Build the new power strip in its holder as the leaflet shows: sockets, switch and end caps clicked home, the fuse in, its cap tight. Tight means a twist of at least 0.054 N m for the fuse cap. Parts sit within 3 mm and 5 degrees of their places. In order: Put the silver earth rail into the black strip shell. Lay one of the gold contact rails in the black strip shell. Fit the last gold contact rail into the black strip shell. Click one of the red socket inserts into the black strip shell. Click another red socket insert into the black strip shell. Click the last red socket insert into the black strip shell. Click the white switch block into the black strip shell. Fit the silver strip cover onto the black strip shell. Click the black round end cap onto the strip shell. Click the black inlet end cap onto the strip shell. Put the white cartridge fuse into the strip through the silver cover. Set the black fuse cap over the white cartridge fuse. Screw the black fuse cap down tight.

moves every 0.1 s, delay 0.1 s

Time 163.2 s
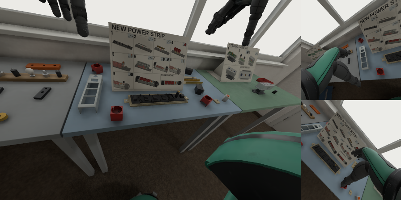C542 R560502341500600500445500584096t515488623i521606624m504606625r487607622l472604602e616513279 L468509309500600499555499417096t515512623i521394624m504394625r487393622l472396602e423485231

hold
Rm500498500
Ri498500500m500481499r500489501l500498501
Ri496500500m500456485r500458494l502476507
Ri495500500m502446462r502437467l506446496
Rm502461457r503451448l507440468
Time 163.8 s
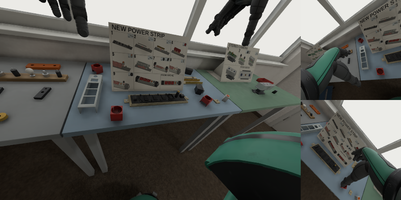C542 R560502341500600500445500584085t515488623i518605624m504570616r487575619l473587608e616513279 L468509309500600499555499417096t515512623i521394624m504394625r487393622l472396602e423485231

Ri498500500m502484470r502479458l505463455
Rl501490466
Rm500499494
Rm500500496r500500498l500502495
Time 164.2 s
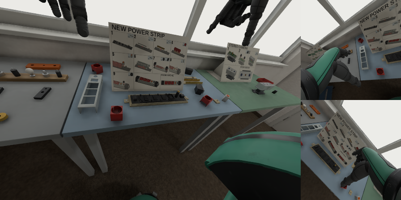C542 R560502341500600500445500584072t515488623i515605624m506544577r490539570l478538563e616513279 L468509309500600499555499417096t515512623i521394624m504394625r487393622l472396602e423485231

R500497499r500500498l500501497 L501496499e499502503
R501490498r500500498l501500498e500496503 L501489498e499503507
R502481497501500501500r500500498e501489504 L501481497501500501500e500500509
R502475497e502481502 L502475497e502495508
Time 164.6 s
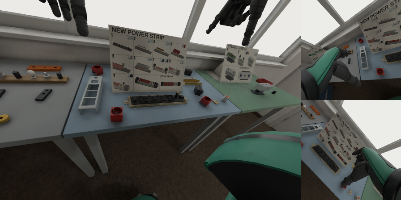C541 R560501341499600500445499584072t515488623i515606624m506544575r490539568l479539560e615515281 L468509310500600499555499417096t515512623i521394624m504394625r487393622l472396602e422488233

R501469498e502470498 L502470498e505491507
R500473499r500501499e502470497 L501474499e505489504
R500478500e503474496 L499479500e504488502
R500479501e504475496 L499479501e504488501
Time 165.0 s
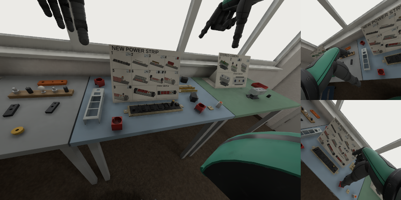C539 R556503346499600501444499583072t515488623i515606624m506544575r490540567l479539560e612517287 L464510314500600500556500417096t515512623i521394624m504394625r487393622l472396602e420497240

R500477501e503472495 L500477501e505487501
R499478500e503472495 L500478500e505487501
R499480500e503474495 L500480500e505488500
R499481500e503476496 L499482501e504489500
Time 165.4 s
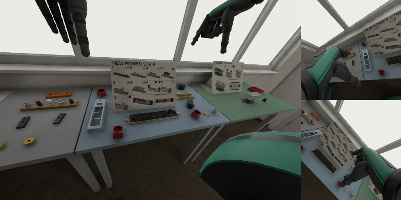C536 R551507352499600501444499583072t515488623i515606624m506544575r490540567l479539560e610516290 L460514319500600500556500417096t515512623i521394624m504394625r487393622l472396602e419504245

R499481501e503474496 L499482501e505491502
R499482502500500500500e503475497 L498483502e505493503
R499487502e502481500 L499488501e505497503
R499496502500500499500e500492503 L499496501499500499500e504505505
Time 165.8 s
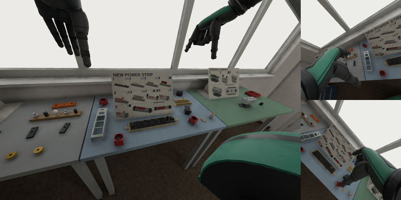C534 R548510357499600501443499582072t515488623i515606624m506544575r490540567l479539560e608519293 L457518323500600500557500418096t515512623i521394624m504394625r487393622l472396602e418512249

L499501501e503507505
R499501501
hold
hold
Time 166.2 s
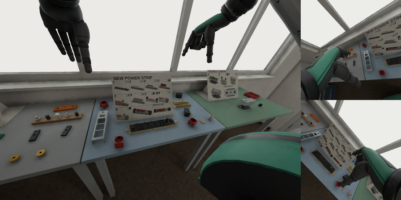C534 R547512358500600501443500582072t515488623i515606624m506544575r490540567l479539560e608519294 L456520324501600499557499418096t515512623i521394624m504394625r487393622l472396602e419516251

hold
B500499500
B499494500
B498487500
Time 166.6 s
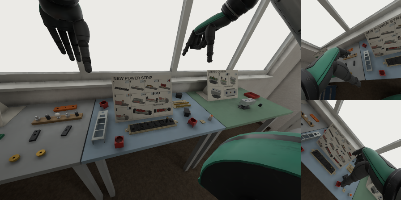C533 R547512358500600501443499582072t515488623i515606624m506544575r490540567l479539560e608519295 L456520324501600499557499418096t515512623i521394624m504394625r487393622l472396602e419515252

B496479500
R504500501499500501500 B495472500
B494466500
B493460500
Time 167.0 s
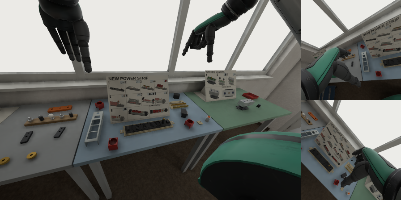C533 R547512358500600500443500582072t515488623i515606624m506544575r490540567l479539560e606519294 L456520324501600499557499418096t515512623i521394624m504394625r487393622l472396602e417515251

B492455500
B492451501
B491449500
B491447500
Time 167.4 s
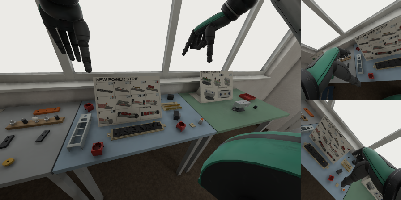C533 R547512358500600500443500582072t515488623i515606624m506544575r490540567l479539560e605518293 L456520324501600499557499418096t515512623i521394624m504394625r487393622l472396602e416515250

B491447500
B491448500
B491450500
B492453500
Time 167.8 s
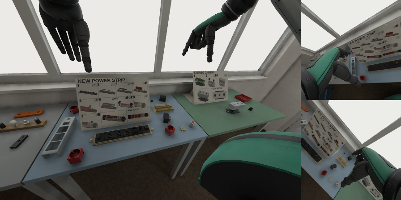C534 R547512358500600500443500582072t515488623i515606624m506544575r490540567l479539560e605518293 L456520324501600499557499418096t515512623i521394624m504394625r487393622l472396602e416515250

B493457500
B493462500
B494467501
B496474500
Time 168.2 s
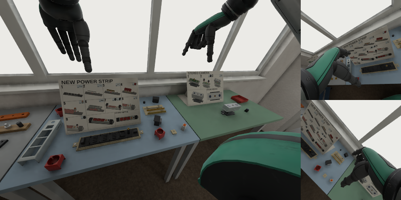C534 R547512358499600500443500582072t515488623i515606624m506544575r490540567l479539560e606518293 L456520324500600499557499418096t515512623i521394624m504394625r487393622l472396602e417515250

B497482500
B498490500
hold
hold
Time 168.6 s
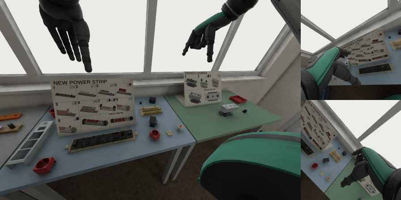C534 R547512358499600500443500582072t515488623i515606624m506544575r490540567l479539560e607519294 L456520324500600499557499418096t515512623i521394624m504394625r487393622l472396602e418515251

hold
R500500500 L500500500
hold
hold
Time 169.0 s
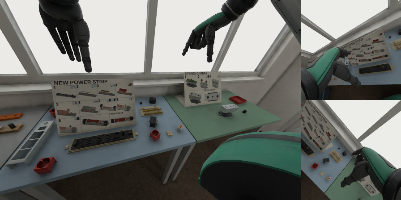C533 R547512358500600500443500582072t515488623i515606624m506544575r490540567l479539560e608519294 L456520324501600499557499418096t515512623i521394624m504394625r487393622l472396602e419515251

hold
hold
R491501504500493500500
R484502510500485500500
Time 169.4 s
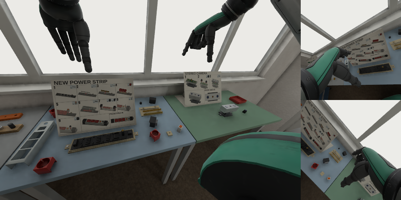C533 R547512358500600500443500582072t515488623i515606624m506544575r490540567l479539560e608519295 L456520324501600499557499418096t515512623i521394624m504394625r487393622l472396602e419515251

R479503513500481500500
R479502513500481500500
R478502513501481500500
R479501513501481500500
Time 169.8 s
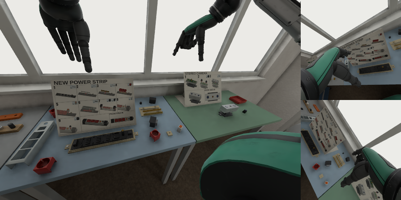C533 R539513363501600500424501565072t515488623i515606624m506544575r490540567l479539560e604511295 L456520324501600499557499418096t515512623i521394624m504394625r487393622l472396602e419515251

R479502513500481501500
R479502513500481501500
R478502513501481501500
R478501513501481501500
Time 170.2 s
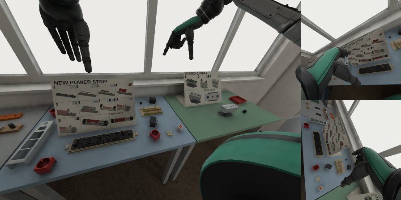C533 R530514368501600500409501542072t515488623i515606624m506544575r490540567l479539560e597504299 L456520324500600499557499418096t515512623i521394624m504394625r487393622l472396602e419515251

R479502513500481500500
R481502512500483500500
R487502507501489501500
hold
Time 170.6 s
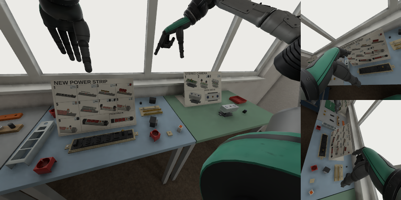C533 R521515373501600500402501518072t515488623i515606624m506544575r490540567l479539560e586499306 L456520324501600499557499418096t515512623i521394624m504394625r487393622l472396602e419515251

R500499500
R501499500500500500500
R500499500
hold
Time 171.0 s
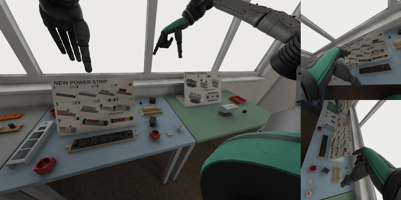C533 R521515374500600501401500516072t515488623i515606624m506544575r490540567l479539560e584498307 L456520324501600499557499418096t515512623i521394624m504394625r487393622l472396602e418515251

hold
hold
hold
R501499499
hold
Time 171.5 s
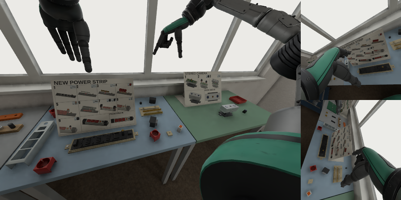C533 R521515374500600501401500516072t515488623i515606624m506544575r490540567l479539560e584498307 L456520324501600499557499418096t515512623i521394624m504394625r487393622l472396602e419515251

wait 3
R503499500500501500500
R506498500
R510497501501502500500
R514496501501504500500e507499494
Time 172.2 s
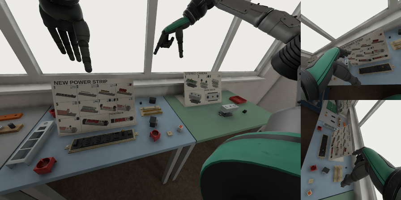C533 R522514374500600501401500517072t515488623i515606624m506544575r490540567l479539560e586499306 L456520324501600499557499418096t515512623i521394624m504394625r487393622l472396602e419515251

R519496501501505501500e510499492
R522495501501506501500e511501491
R526495502501506501500e513504490
R529495502501507501500e514504490
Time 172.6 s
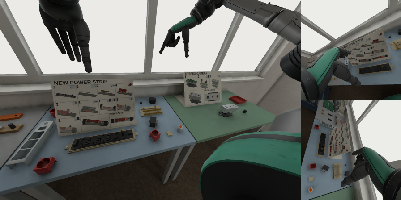C533 R530513374499600503403498524072t515488623i515606624m506544575r490540567l479539560e590499303 L456520324501600499557499418096t515512623i521394624m504394625r487393622l472396602e419515251

R532496502501508502500e516505489
R533498501501508502500e517508488
R534500500501508503500e518510488
R535501500500508503500e517511488
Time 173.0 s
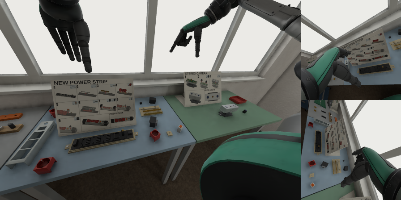C533 R543512375496600505406495535072t515488623i515606624m506544575r490540567l479539560e597503298 L456520324501600499557499418096t515512623i521394624m504394625r487393622l472396602e419515251

R535504500500509503500e517513489
R533507499499508504500e516515491
R530509499499507504500e516519490
R527512499498507504500e514520493
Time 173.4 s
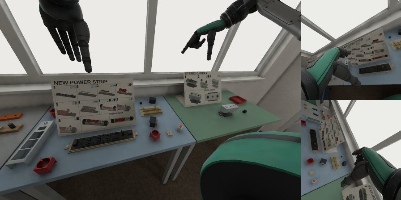C533 R555513375491599505411490544072t515488623i515606624m506544575r490540567l479539560e603507295 L456520324501600499557499418096t515512623i521394624m504394625r487393622l472396602e419515251

R523514500498506505500e512521495
R517516500497505505500e510522497
R512516501498504505500e508521500
R505517501497502505500e506522501
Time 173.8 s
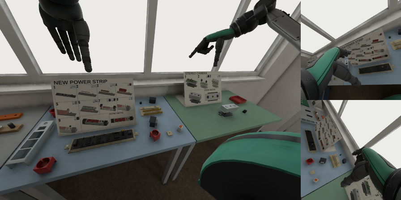C533 R565519375484599503416485552072t515488623i515606624m506544575r490540567l479539560e608516293 L456519324501600499557499418096t515512623i521394624m504394625r487393622l472396602e419515251

R498519501497501505500e503524506
R490519502497499504500e500523508
R483518503497497504500e497522511
R477516503497495503500e494519514
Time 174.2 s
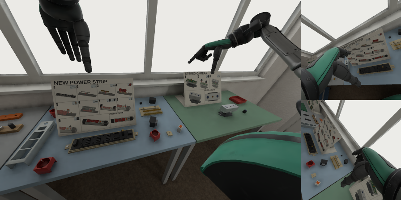C533 R564527376476597499418481554072t515488623i515606624m506544575r490540567l479539560e609527295 L456520324501600499557499418096t515512623i521394624m504394625r487393622l472396602e419515251

R469515501497493503500e492516517
R463513499497492502500e489513518
R458510498498491501500e486510519
R457507497498490499500e485507520
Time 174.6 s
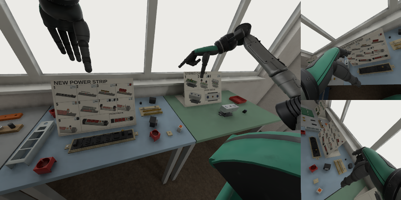C533 R553533376473596494415480548072t515488623i515606624m506544575r490540567l479539560e606532300 L456520324501600499557499418096t515512623i521394624m504394625r487393622l472396602e419515251

R457502495499490498500
R458498493501490497500
R461497492502491496500e483502518
R464494491502492496500
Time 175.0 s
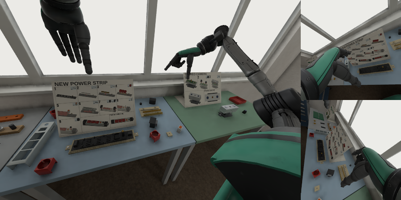C533 R535536375477597489408483536072t515488623i515606624m506544575r490540567l479539560e598536309 L456521325501600499557499418096t515512623i521394624m504394625r487393622l472396602e418516252

R467492491503493496500
R470492490503493495500e487490511
R475491490504494494500
R479490491504495494500
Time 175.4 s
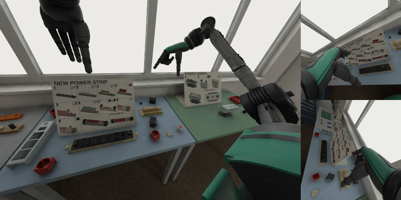C533 R522533371485598490404488525072t515488623i515606624m506544575r490540567l479539560e592534315 L456520325501600499557499418096t515512623i521394624m504394625r487393622l472396602e419515251

R481492492504496494500
R485492493504497495500
R488492493504498496500
R491493494503498496500
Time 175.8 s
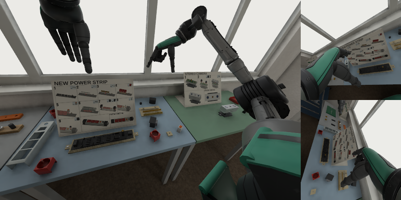C533 R515529368494600495402495519072t515488623i515606624m506544575r490540567l479539560e586531318 L456520325501600499557499418096t515512623i521394624m504394625r487393622l472396602e419516251

R493494495503498496500
R494495496502499497500
R496497498502499498500e514458482 Le500500501
R498498498e516457481
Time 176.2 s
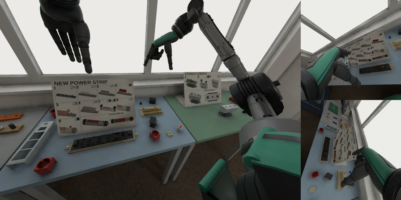C533 R512527366499600499401499517072t515488623i515606624m506544575r490540567l479539560e583530320 L456520325501600499557499418096t515512623i521394624m504394625r487393622l472396602e418516251

Re515467483
hold
hold
hold
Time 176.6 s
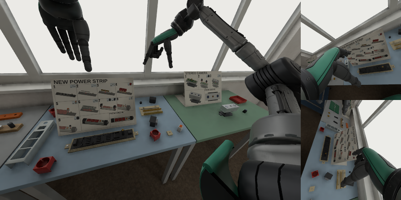C534 R511525366500600500401500516072t515488623i515606624m506544575r490540567l479539560e588518315 L456519324501600499557499418096t515512623i521394624m504394625r487393622l472396602e419515252

hold
hold
R500502501500501500500
R501512511500506500500t500506502i500495502
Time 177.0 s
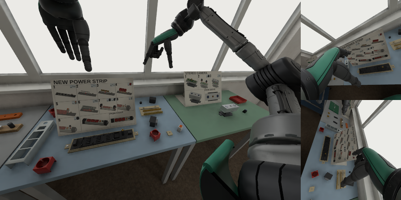C534 R511525366500600500401500516072t515488623i515606624m506544575r490540567l479539560e588518315 L456519324501600499557499418096t515512623i521394624m504394625r487393622l472396602e419515251

R502524521500512500500t500511502i500489502
R502535528500516500500t500511501i500489501
R503540529500518500500t500511500i500488500
R503543528501519500500t500509499i500490499
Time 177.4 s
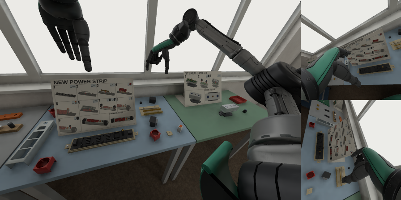C534 R512536374500600499405500532054t515499625i515593626m506544575r490540567l479539560e588521315 L456519324501600499557499418096t515512623i521394624m504394625r487393622l472396602e419515251

R502544526501519500500t500510500i500489500
R502545526501518500500t500511500i500488500
R502546526501518501500t500511500i500488500e502508500
R503546525501519501500t500510500i500488500e500505501
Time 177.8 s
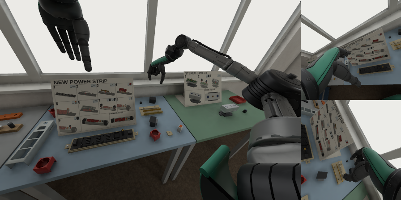C534 R513556387500600500419500558031t515514625i515576625m506544575r490540567l479539560e590526315 L456519324501600499557499418096t515512623i521394624m504394625r487393622l472396602e419515252

R503546524501519500500t500509500i500488500
R502547523501519500500t500509500i500488500
R501548523501519500500t500510500i500489500
R502548522501518500500t500511500i500495500
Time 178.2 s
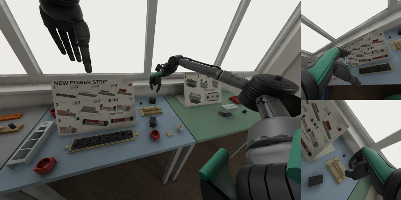C533 R513574396500600500434500576015t515524625i515564626m506544574r490540567l479539560e588528317 L456520324501600499557499418096t515512623i521394624m504394625r487393622l472396602e419516252

R502548521501518500500t500504500
R502548519501519500500t501511497i502487496m500500498r500500498l500501499e485505509
R501549517501519500500t500502500i500498500m500499500r500500499l500501500e482505510
R501549515501519500500t500505499i501496499m500499500e479506511
